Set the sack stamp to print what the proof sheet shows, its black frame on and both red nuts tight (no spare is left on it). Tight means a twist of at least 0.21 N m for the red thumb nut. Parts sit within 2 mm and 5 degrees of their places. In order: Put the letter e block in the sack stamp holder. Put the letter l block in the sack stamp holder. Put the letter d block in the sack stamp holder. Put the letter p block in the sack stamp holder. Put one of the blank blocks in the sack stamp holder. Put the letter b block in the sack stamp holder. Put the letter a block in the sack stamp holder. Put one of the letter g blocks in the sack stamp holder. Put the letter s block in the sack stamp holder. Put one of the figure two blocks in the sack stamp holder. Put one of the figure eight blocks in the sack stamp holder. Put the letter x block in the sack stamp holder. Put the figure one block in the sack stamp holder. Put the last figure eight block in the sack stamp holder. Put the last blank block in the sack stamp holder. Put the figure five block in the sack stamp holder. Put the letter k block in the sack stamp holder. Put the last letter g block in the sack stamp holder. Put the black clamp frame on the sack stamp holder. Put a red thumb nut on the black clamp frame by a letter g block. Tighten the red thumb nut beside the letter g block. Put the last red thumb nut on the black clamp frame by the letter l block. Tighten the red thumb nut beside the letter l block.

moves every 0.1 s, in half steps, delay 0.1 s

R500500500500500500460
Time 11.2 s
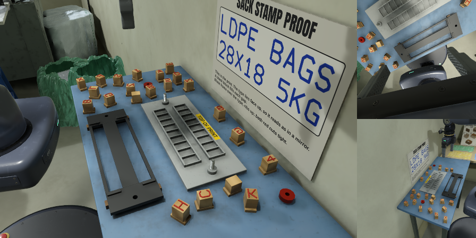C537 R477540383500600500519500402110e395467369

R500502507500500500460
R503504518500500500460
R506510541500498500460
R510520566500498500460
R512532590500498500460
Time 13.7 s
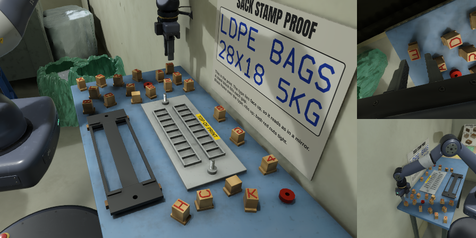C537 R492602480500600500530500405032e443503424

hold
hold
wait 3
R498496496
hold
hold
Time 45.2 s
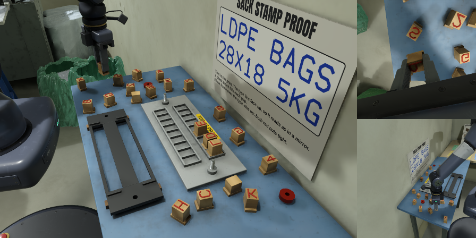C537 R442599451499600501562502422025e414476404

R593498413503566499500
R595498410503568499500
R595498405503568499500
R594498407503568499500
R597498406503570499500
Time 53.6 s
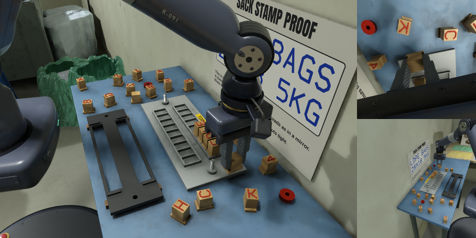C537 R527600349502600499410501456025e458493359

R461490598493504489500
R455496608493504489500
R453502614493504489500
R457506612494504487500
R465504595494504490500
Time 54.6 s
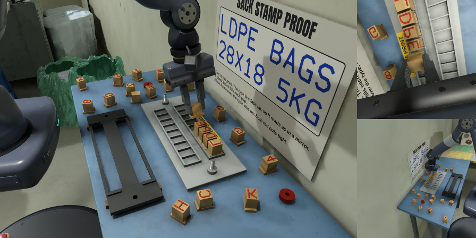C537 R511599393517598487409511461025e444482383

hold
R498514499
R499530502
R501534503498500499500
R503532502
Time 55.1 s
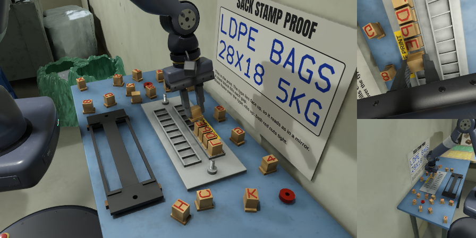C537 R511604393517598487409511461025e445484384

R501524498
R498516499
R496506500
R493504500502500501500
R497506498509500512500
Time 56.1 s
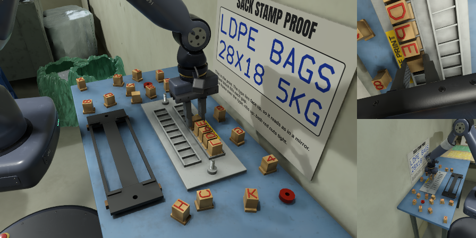C537 R512610393507600495408504461025e453489383

R500500500507500509500
R501502498511500513515
R500504500508500510510
hold
R498498499502500501500
R499494497
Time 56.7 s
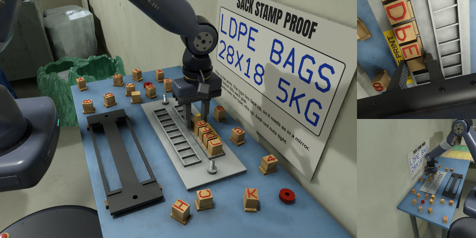C537 R512611394500600500408500462035e455491382

R499484497
R499472497
R500460500
R499456502500498500504
R493468508500492500500
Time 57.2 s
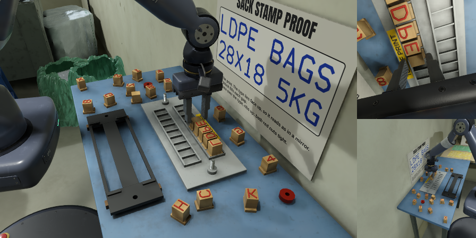C537 R512606393500600500408500462035e452488381

R486482515500482500500
R474490531500462500497
R464496549500444500500
R453498563500428500500
R447500571500420500500
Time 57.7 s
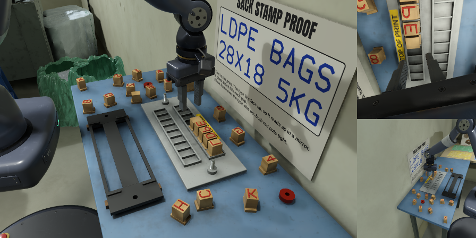C537 R507601400500600500421500438036e447485384

R445500570500418500500
R445500570500416500500
R446500572500416500500
R445500574502416501500
R444502571501418503500
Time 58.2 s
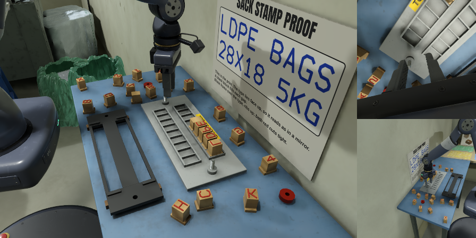C537 R493601420501600499488500401036e440482393

R445504570500418500500
R455508557500432500500
R465510544502446501500
R477510528502462501500
R486506515502478501500
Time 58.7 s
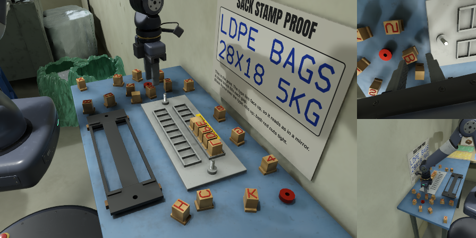C537 R480603437500600500553499415036e435482401

R494502506500490500500
hold
hold
R499500497
hold
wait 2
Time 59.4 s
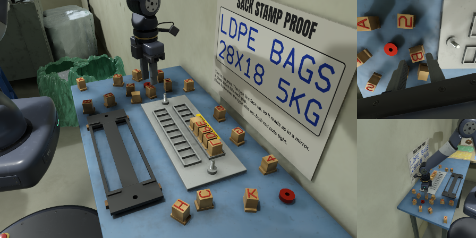C537 R478604439500600500562500421036e434483402

hold
R500498496
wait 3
R498510499
R499522497
R502534497
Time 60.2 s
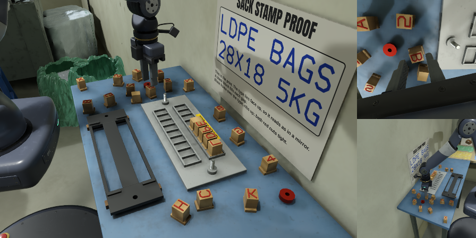C537 R478606439500600500562500421036e435483403

R502538497
R501534498
R499520497500500500478
R499510497
hold
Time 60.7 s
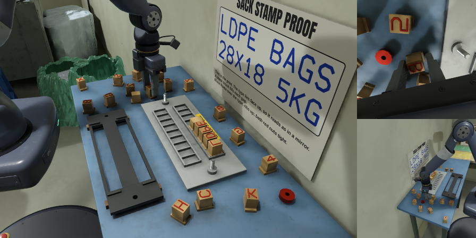C537 R479614439500600499562499421032e439487406

hold
R498496499
R498486499
R498472499
R498456499
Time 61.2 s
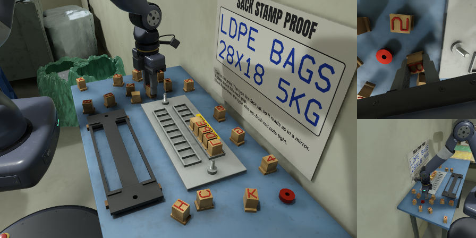C537 R479611439500600499562499421025e438486405

R498446499502502501500
R504448493502510501500
R512456484503520499500
R524470468504538498500
R532482454505556496500
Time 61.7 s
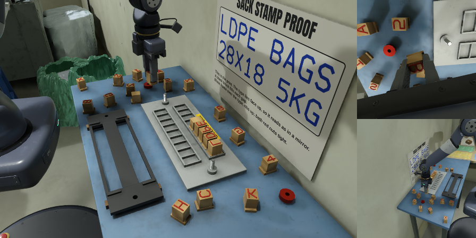C537 R480600437501600501553501415025e433481400

R541492443506570494500
R544496438507580492500
R548500435505584491500
R548502435503584490500
R548500435503586490500
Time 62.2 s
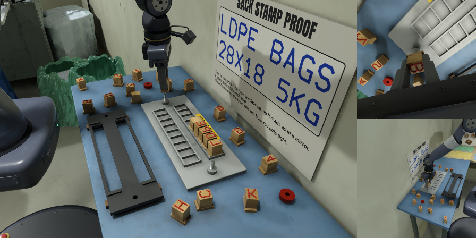C537 R492598421508600503485505401025e435479392

R548496435502584489500
R547496437499582490500
R547500440497580489500
R540504447496572491500
R531504460497556494500
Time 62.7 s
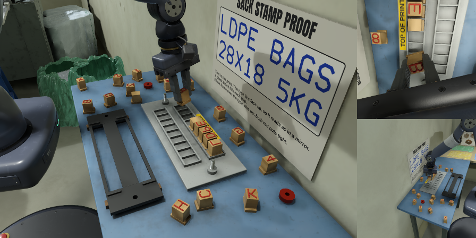C537 R505599405517598493421509439025e439480387

R519502472498538496500
R511502481498522496500
R503500490499510497500
hold
hold
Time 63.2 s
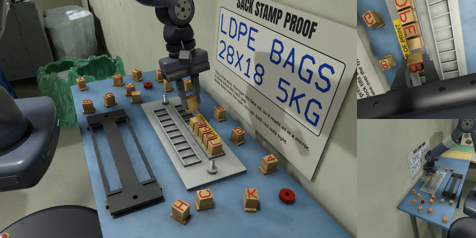C537 R509599399517598487409511461025e442482386

R498498499500500500500
R500500500
R500514500
R500530500
R501534498
R502532497
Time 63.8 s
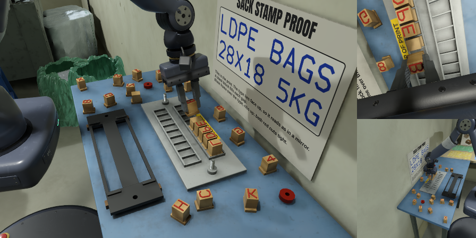C537 R509604399517598487409511461025e444484387

R500524496
R498514499
R495506501
R493504500502500501500
R497506498509500512500
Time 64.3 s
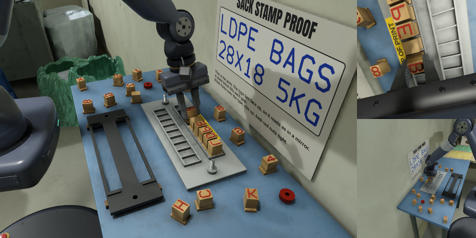C537 R509609399517598488409511461025e448486388

R502508497516500521500
R502506497513500517500
R501500498
hold
hold
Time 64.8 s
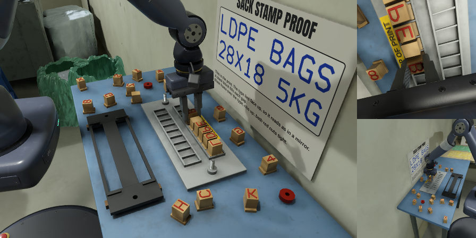C537 R509610399507600496408504462025e451488386

hold
R500502500505500508500
R501506498511500513514
R501504498508500510510
hold
hold
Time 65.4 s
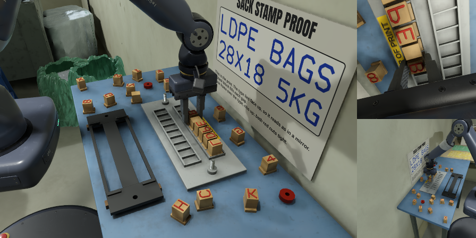C537 R510611399500600500408500462035e454490384

R498496499
R498486499
R498472499
R498460499
R500456500500500500504
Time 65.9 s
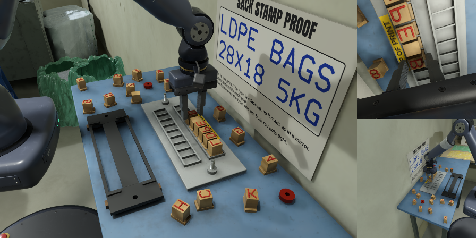C537 R510607399500600500408500462035e452489384

R497466510499492502500
R489480526500482500500
R479492548500468500497
R470496571500452500500
R463498590500438500500
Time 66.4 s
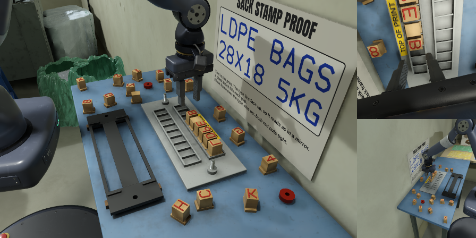C537 R507601407500600500416500446036e448485386

R460498604500430500500
R458498607500428500500
R459500606502428501500
R460500607502428501500
R460502607502428501500
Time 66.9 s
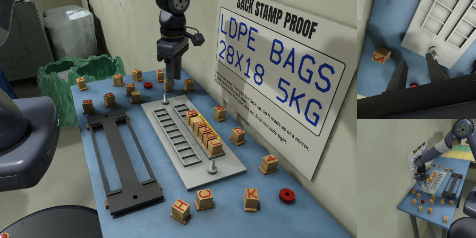C537 R496601435500600500467500406036e443486399

R457504605500428500500
R456506597500432500500
R462508584502440501500
R471510564502454501500
R482508543502468501500
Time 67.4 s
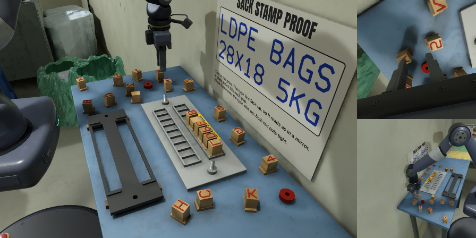C537 R486603461500600499528499404036e439491413

R490506524502480501500
R496502511
R499500502501498498500
hold
R499498497
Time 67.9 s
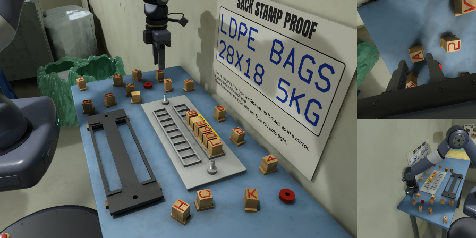C537 R484604466500600500540500408036e439494417

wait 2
R499510497
R499522497
R501534498
R503540499
R501532498
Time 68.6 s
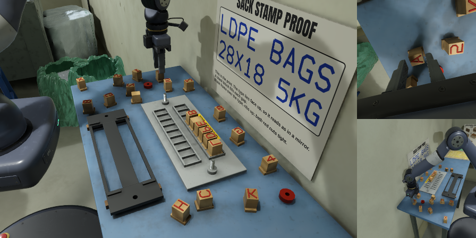C537 R484609466500600500540500408036e440496418

R499520497500500500478
R498510496
hold
hold
R498496499
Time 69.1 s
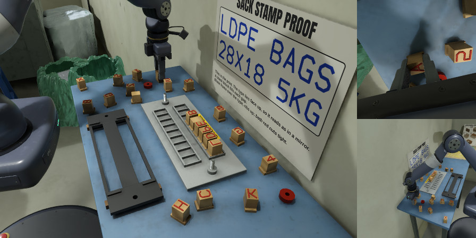C537 R484614466500600500540500408025e442498420

R499486497
R499470497
R497454498
R497446498500502500500
R501446487503510499500
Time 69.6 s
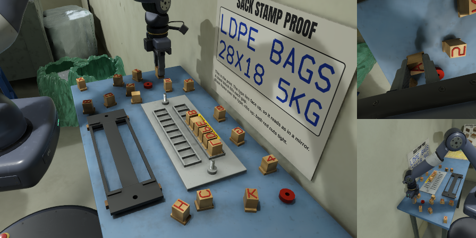C537 R484609466500600500540500408025e440496418

R510456471503520499500
R520470442504540498500
R527482419504558493500
R536490396505574491500
R541496387506582490500
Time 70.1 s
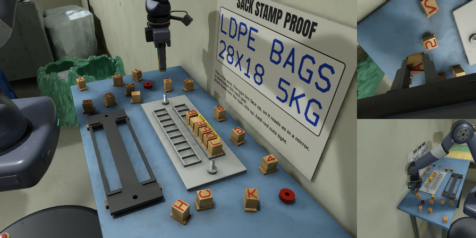C537 R488599455503600502512502401025e437488408

R544498382503586488500
R543496379501588487500
R542496381498588487500
R540498384497586489500
R535502402497574489500
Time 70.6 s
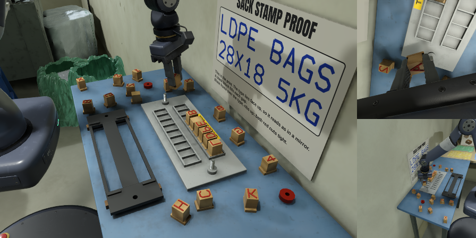C537 R500598424514599498437508423025e438482394

R529506424496556491500
R520506447496538495500
R511504469497522498500
R504500486498510499500
R500498496498504499500
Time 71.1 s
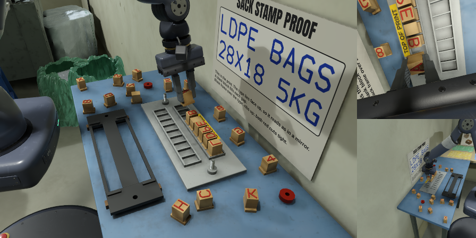C537 R506599405517598488409511460025e441482389

hold
hold
R498516499503500499500
R499532497
R502538497502500501500
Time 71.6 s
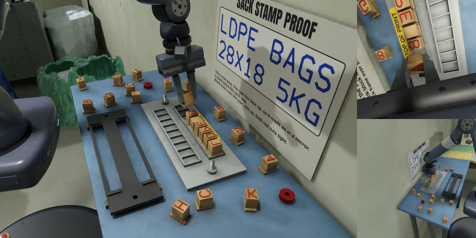C537 R507600405517598487408511461025e442483389

R502534497
R501524498
R498514499
R495506501
R492504502502500501500
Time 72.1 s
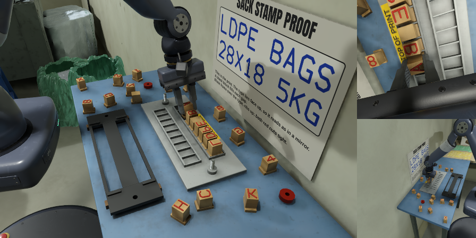C537 R507608405517598488408511461025e447486391

R496506500509500512500
R501508498516500521500
R501508498513500517500
hold
hold
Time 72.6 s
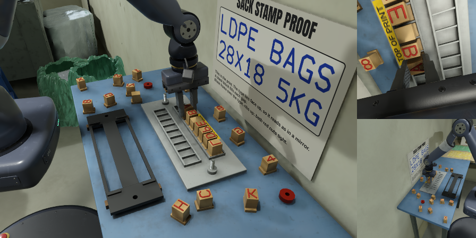C537 R507610405507600496408505462025e450488389

R500502500505500508500
R501504498511500513515
R501504498510500511510
hold
R498500499
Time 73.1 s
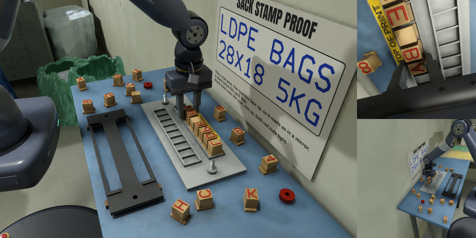C537 R507611405500600501407500462035e453490387

R498496499
R498486499
R498472499
R499460497
R497454498500500500504
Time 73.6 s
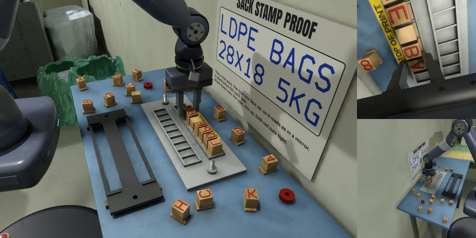C537 R507608405500600501407500462035e451489387

R485464503500498500500
R472478509498496499500
R448488518498492499497
R425494528500490500500
R403498538500488500500
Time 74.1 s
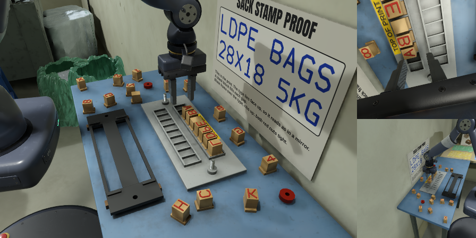C537 R501601407500600500409500459036e444483386

R388500543500484500500
R384500543500484500500
R386500540499484502500
R389502539501484503500
R392506538502484501500
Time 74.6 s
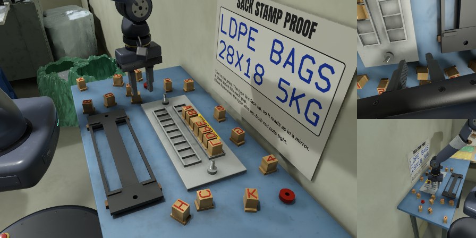C537 R472601418501600500415500447036e428476390

R410512530500488500500
R427514525500490500500
R453510516501492503500
R472506509
R486502504
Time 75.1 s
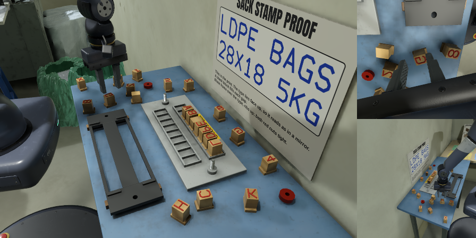C537 R450603426501600499422500438036e418474393

hold
hold
hold
R501510498
R499524497
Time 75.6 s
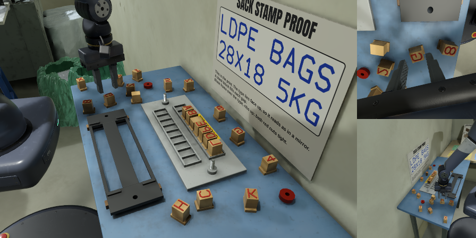C537 R448604427500600500422500437036e418474394

R498536499
R498538499
R500532500
R500522500501500498478
R498510499
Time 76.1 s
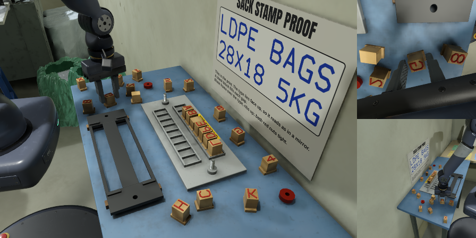C537 R448613427500600500422500438036e424477400

R499502497
hold
R501496498
R499486497
R499472497
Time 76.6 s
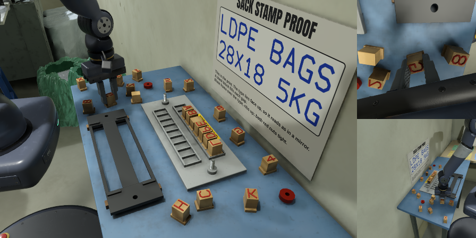C537 R448613427500600500422500438025e424478401

R498456499
R501448498500498500500
R506448497499490502500
R515458495501478503500
R530470492500456504500
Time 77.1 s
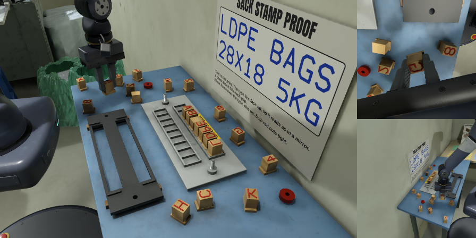C537 R449601426500600500425500433025e417473393

R545482487500434504500
R557492482499418506500
R565498480499410506500
R567500481498404508500
R567500481496402507500
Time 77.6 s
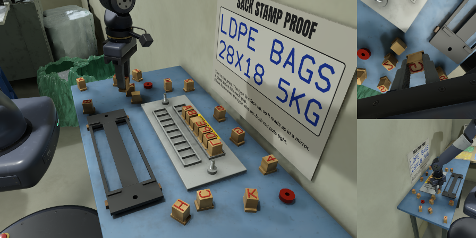C537 R463598423495600498485497401025e422474391

R568498480495400504500
R566498479494402503500
R565498480494402503500
R567498481493402500500
R563498479493402500500
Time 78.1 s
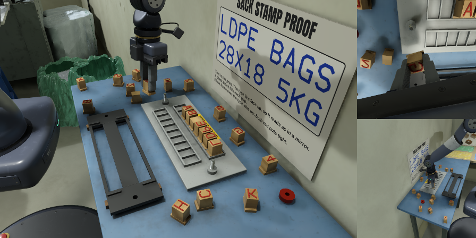C537 R482598418497599488570494429025e433479393

R561498480494404499500
R562500481493404496500
R562502481493406496500
R551502484495420497500
R539504486496434495500
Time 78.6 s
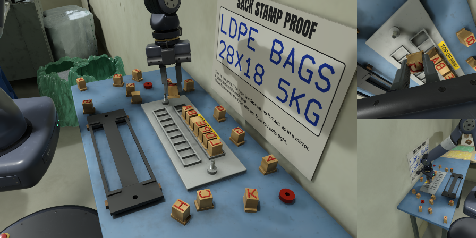C537 R499598413511598485599490510025e438482393

R524502491498456496500
R514500492499476497500
R508500495498488499500
R501498498500496500500
hold
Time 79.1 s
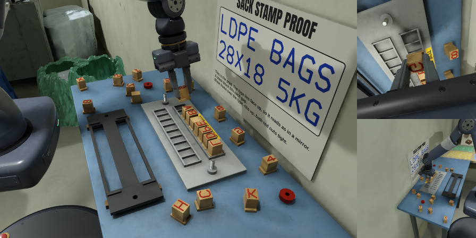C537 R504599411517598487591489539025e440482392

R498498499
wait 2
R499516497
R498532496
R500536496
R502532497
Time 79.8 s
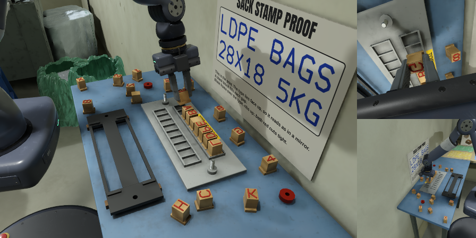C537 R504602411517598487591489539025e442483392

R502522497
R501514498
R496508500
R493506500502500501500
R497506498509500512500
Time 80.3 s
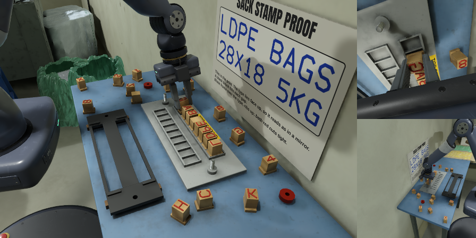C537 R504608411517598487591489539025e445486394

R500508496515500523500
R500506496511500516500
R499502497505500508500
hold
R498498499500500500500
